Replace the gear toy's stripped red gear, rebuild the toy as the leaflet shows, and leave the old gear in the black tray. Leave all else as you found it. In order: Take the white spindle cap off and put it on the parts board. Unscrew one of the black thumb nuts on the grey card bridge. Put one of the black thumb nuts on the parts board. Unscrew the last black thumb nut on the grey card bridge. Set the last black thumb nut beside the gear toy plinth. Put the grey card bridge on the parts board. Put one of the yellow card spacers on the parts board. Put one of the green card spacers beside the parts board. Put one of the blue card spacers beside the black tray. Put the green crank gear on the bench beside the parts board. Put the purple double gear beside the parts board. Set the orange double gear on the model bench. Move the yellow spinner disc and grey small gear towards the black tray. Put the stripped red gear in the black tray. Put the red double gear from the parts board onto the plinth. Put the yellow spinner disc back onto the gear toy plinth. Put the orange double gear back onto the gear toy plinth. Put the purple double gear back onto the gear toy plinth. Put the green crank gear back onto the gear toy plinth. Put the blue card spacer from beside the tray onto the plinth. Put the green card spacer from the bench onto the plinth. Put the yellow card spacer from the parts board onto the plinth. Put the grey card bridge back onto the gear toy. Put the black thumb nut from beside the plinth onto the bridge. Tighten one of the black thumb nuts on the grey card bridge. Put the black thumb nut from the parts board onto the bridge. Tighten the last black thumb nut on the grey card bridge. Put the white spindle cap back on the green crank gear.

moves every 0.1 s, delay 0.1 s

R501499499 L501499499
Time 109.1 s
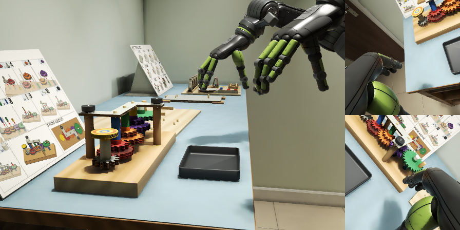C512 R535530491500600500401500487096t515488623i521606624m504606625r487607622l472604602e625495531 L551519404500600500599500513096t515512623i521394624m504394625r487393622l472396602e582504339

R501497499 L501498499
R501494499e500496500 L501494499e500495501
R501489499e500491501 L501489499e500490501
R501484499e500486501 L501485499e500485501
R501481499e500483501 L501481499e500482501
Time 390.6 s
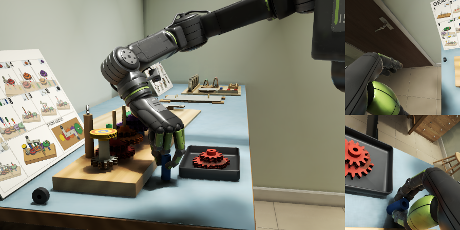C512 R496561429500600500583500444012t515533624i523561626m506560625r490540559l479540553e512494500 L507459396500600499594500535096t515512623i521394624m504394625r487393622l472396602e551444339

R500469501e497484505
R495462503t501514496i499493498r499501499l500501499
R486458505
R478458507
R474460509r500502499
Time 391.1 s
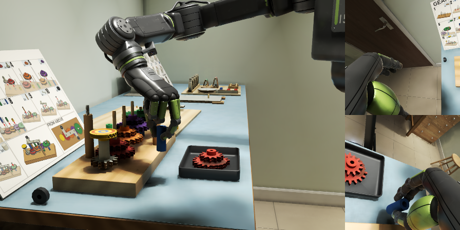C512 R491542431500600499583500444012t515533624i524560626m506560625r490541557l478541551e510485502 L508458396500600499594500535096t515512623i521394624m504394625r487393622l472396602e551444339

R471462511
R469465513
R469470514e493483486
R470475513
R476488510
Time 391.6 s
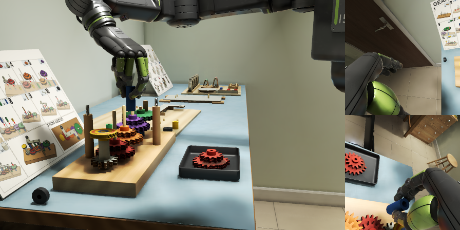C512 R474524438500600499583499444012t515533624i524560626m506560625r490543556l478541551e507476496 L507458396500600499594500535096t515512623i521394624m504394625r487393622l472396602e551444339

R487505505
R496511501
R500506500
hold
hold
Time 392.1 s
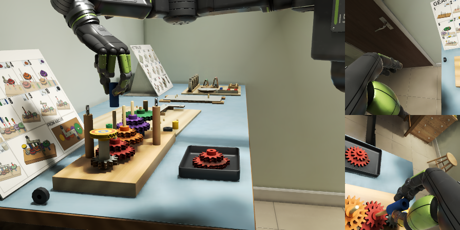C512 R468526441500600499583499444012t515533624i524560626m506560625r490543556l478541551e506477493 L507459396500600499594500535096t515512623i521394624m504394625r487393622l472396602e551444339

hold
hold
R501500500
R501501500
R500502500
R500502500
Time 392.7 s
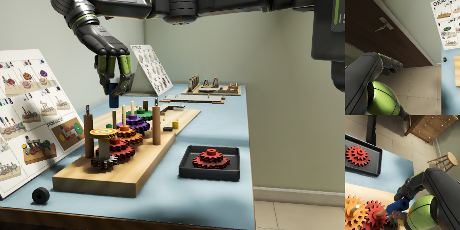C512 R468526441500600500583500444012t515533624i524560626m506560625r490543556l478541551e506477493 L507458396500600499594500535096t515512623i521394624m504394625r487393622l472396602e551444339

R501502499
R501502499
R501502500
R502503501
R502503500
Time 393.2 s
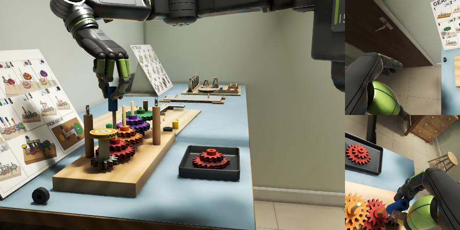C512 R468528441500600499583500444012t515533624i524560626m506560625r490543556l478541551e506478492 L508458396500600499594500535096t515512623i521394624m504394625r487393622l472396602e551444339

R502504500
R501503500
R501501500
hold
hold
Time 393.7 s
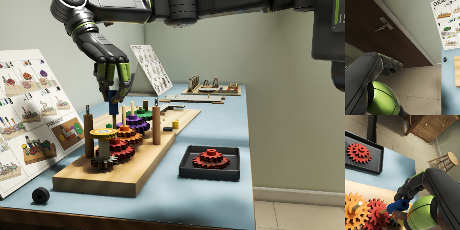C512 R468530441500600499583499444012t515533624i524560626m506560625r490543556l478541551e506479492 L508458396500600499594500535096t515512623i521394624m504394625r487393622l472396602e551444339

hold
R501507500
R500516499
R500521499
R500522500
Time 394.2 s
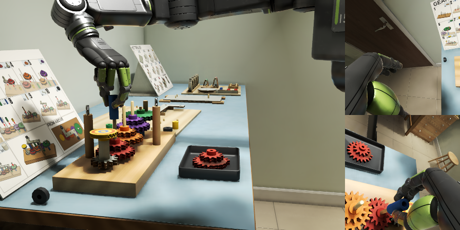C512 R468534441500600499583499444012t515533624i524560626m506560625r490543556l478541551e506482491 L508458396500600499594500535096t515512623i521394624m504394625r487393622l472396602e551444340

R500520501
R500517501
R500510501e499501496
hold
hold
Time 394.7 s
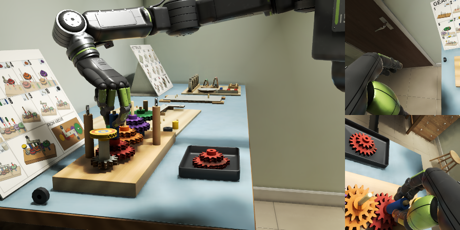C512 R468543441501600499583499444012t515534624i524561626m506561625r490543556l478541551e506484490 L508459396500600499594500535096t515512623i521394624m504394625r487393622l472396602e551444340

hold
R501499500500500500500t502512496
hold
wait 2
R502499500
hold
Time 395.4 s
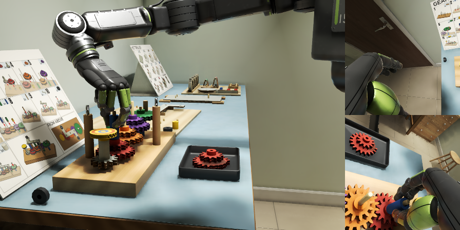C512 R468543441501600499583499445012t515534624i524561626m506561625r490543556l478541551e506484490 L508459396500600499594500535096t515512623i521394624m504394625r487393622l472396602e551444340

hold
R501498499
hold
R502499500
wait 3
Rt501508498i499495498m500495498
R500498500t500501500i500499500m500499500
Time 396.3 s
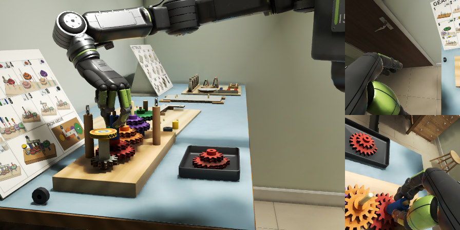C512 R468543441501600499583499444012t516534624i524561626m506560625r490543556l478541551e506484490 L508459396500600499594500535096t515512623i521394624m504394625r487393622l472396602e551444340

R500498500500500501500t500498500i500502500m500502500
Rt500496500i500504500m500503500
Rt500492500i500508500m500507500r500499501l500499501
Rt500492500i499509499m500509499r500499502l500499504
Ri499505499r500498506l500499503
